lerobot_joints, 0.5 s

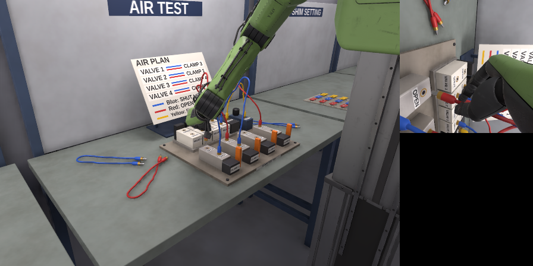R joints -48 52 108 -97 71, 55 -537 993, -75 -30 -60, 44 -89 -10, 0, tips 19 37 125, 21 56 127, 6 33 91, -11 42 110. Torso joints 935. Base. Camera 574 213 1361, -50 -77 -39, -84 55 0
{"j1.pos": -48.3, "j2.pos": 52.0, "j3.pos": 107.9, "j4.pos": -97.5, "j5.pos": 70.8, "grip.pos": 0, "thumb_x.pos": 19.5, "thumb_y.pos": 37.3, "thumb_z.pos": 125.1, "index_x.pos": 20.6, "index_y.pos": 56.3, "index_z.pos": 126.5, "middle_x.pos": 5.6, "middle_y.pos": 33.2, "middle_z.pos": 91.2, "ring_x.pos": -11.5, "ring_y.pos": 41.9, "ring_z.pos": 109.8, "t1.pos": 935.1, "forward.pos": 0.0, "left.pos": 0.0, "turn_left.pos": 0.0}

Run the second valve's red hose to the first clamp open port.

{"j1.pos": -47.0, "j2.pos": 51.4, "j3.pos": 106.8, "j4.pos": -98.2, "j5.pos": 69.7, "grip.pos": 0, "thumb_x.pos": 19.5, "thumb_y.pos": 40.4, "thumb_z.pos": 124.3, "index_x.pos": 20.5, "index_y.pos": 53.9, "index_z.pos": 125.8, "middle_x.pos": 5.6, "middle_y.pos": 33.2, "middle_z.pos": 91.3, "ring_x.pos": -10.9, "ring_y.pos": 40.6, "ring_z.pos": 108.5, "t1.pos": 935.1, "forward.pos": 0.0, "left.pos": 0.0, "turn_left.pos": 0.0}
